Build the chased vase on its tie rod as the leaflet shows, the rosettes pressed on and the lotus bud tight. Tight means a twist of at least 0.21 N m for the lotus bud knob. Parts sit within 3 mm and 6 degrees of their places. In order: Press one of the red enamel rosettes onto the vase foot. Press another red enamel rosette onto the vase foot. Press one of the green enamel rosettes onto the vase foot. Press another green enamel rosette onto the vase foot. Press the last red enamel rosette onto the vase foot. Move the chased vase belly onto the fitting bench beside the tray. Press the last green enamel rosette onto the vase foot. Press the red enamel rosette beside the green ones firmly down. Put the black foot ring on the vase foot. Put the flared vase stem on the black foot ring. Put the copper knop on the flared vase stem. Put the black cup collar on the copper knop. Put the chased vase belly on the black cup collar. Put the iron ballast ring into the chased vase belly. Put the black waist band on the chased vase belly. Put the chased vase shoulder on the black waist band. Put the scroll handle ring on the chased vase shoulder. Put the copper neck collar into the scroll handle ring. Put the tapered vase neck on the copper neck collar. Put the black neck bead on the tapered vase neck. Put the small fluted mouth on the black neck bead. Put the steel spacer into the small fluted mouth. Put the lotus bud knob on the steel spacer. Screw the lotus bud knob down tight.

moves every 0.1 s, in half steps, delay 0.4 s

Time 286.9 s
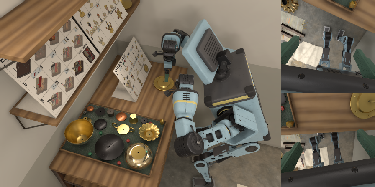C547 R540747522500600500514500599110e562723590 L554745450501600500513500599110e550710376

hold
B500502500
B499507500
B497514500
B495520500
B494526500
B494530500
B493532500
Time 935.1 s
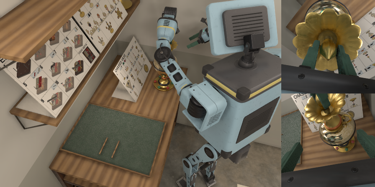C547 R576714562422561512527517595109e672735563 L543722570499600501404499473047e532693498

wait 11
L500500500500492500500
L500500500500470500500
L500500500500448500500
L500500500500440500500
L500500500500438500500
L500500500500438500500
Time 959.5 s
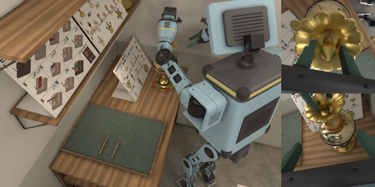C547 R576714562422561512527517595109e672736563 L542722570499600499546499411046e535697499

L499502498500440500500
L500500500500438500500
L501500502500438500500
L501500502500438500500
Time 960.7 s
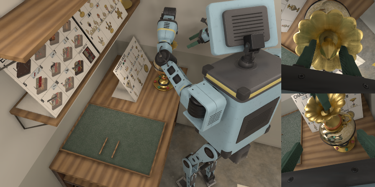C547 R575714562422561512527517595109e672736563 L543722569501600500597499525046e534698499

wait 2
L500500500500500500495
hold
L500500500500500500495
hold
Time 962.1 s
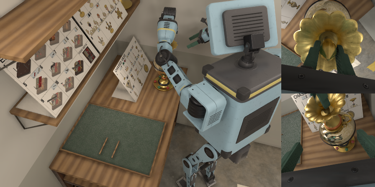C547 R576714562422561512527517595109e672735563 L543722569502600499597499526030e535698499

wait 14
L500500500500510500500
L500500500500540500500
L500500500500566500500
L500500500500578500500
L500500500500580500500
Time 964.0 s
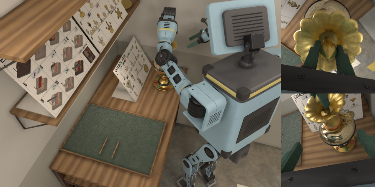C547 R575714562422561512527517595109e672735563 L543722569501600499597499523030e534698499

L500500500500578500500
L500500500500578500500
L500500500500580500500
L500500500500580500500
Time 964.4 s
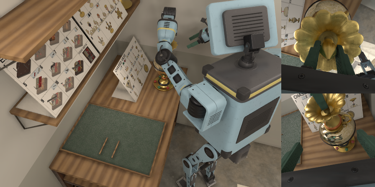C547 R576714562422561512527517595109e672735563 L543722569501600498595499470030e534696499

L500500500500580500500
L500500500500580500500
L500500500500580500500
L500500500500580500500
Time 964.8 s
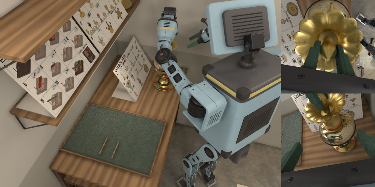C547 R576714562422561512527517595109e672736563 L542722570500600498562499421030e534695499

L500500500500578500500
L500500500500578500500
L500500500500580500500
L500500500500580500500
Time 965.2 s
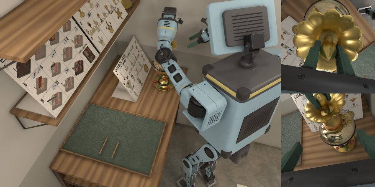C547 R576714562422561512527517595109e672735563 L542722570499600499507499400030e534695499

L500500500500578500500
L500500500500580500500
L500500500500580500500
L500500500500578500500
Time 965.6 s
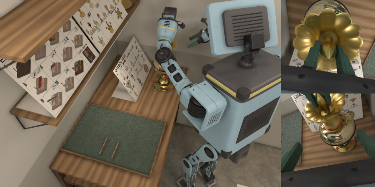C547 R576714562422561512527517595109e672736563 L543722570498600500450499414030e533694499

L500500500500570500500
L500500500500540500500
hold
hold
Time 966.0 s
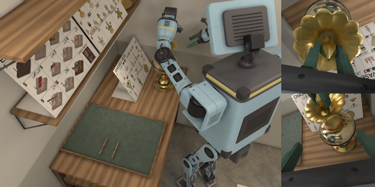C547 R575714562422561512527517595109e672736563 L543722570498600501410499457030e532694498

L500500500500500500517
hold
hold
hold
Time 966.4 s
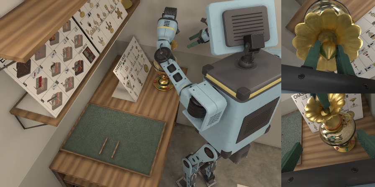C547 R575714562422561512527517595109e672735563 L543722570498600501404499474030e532694498

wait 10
L500500500500492500500
L500500500500470500500
L500500500500448500500
L500500500500438500500
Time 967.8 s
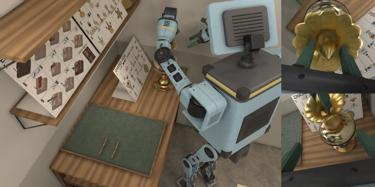C547 R576714562422561512527517595109e672736563 L543722570498600501404499474047e532694498

L500500500500438500500
L500500500500440500500
L500500500500440500500
L500500500500438500500
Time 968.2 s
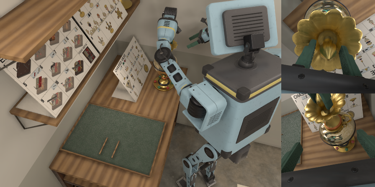C547 R576714562422561512527517595109e672735563 L543722570498600500414499449047e533694498

L500500500500440500500
L500500500500440500500
L500500500500438500500
L500500500500438500500
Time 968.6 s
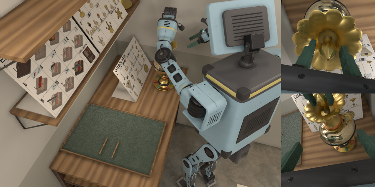C547 R576714562422561512527517595109e672735563 L542722570498600500446499416047e533695499

L500500500500440500500
L500500500500440500500
L500500500500438500500
L501500502500438500500
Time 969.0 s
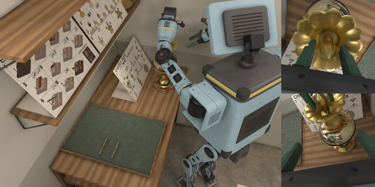C547 R576714562422561512527517595109e672735563 L542722570499600499490499401047e534696499

L501500502500438500500
L502500499499440498500
L502500499499440498500
L500500500500438500500
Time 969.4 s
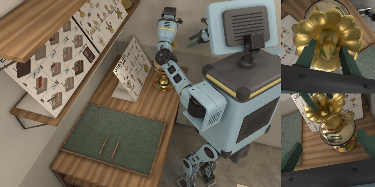C547 R575714562422561512527517595109e672736563 L542722570499600499536499407047e535697499

L500500500500438500500
L500502500500438500500
L500500500500440500500
L500500500500440500500
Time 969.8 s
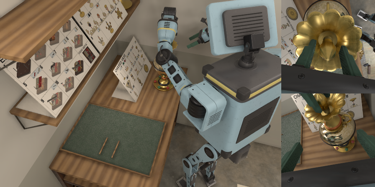C547 R575714562422561512527517595109e672735563 L543722569501600498574498432047e535697499

L498500501500438500500
L498500501500438500500
L500500500500438500500
L499500498500446500500
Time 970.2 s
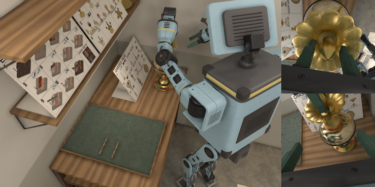C547 R576714562422561512527517595109e672736563 L543722569501600499596499472047e534698499

L499500498500470500500
hold
hold
hold
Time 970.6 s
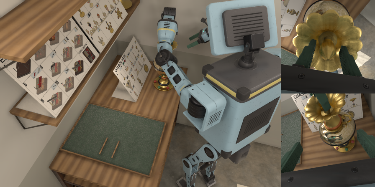C547 R576714562422561512527517595109e672735563 L543722569501600499599499513047e534698499

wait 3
L500500500500500500495
hold
L500500500500500500495
hold
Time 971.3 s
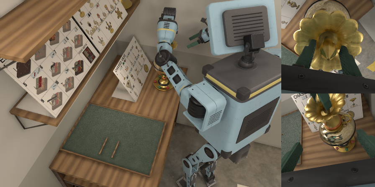C547 R575714562422561512527517595109e672735563 L543722569502600500596499526047e534698499

L500500500500500500495
hold
L500500500500500500495
hold
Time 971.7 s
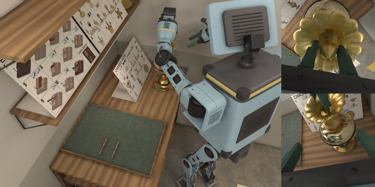C547 R576714562422561512527517595109e672735563 L543722569502600500596499526037e534698499

L500500500500500500495
hold
L500500500500500500495
hold
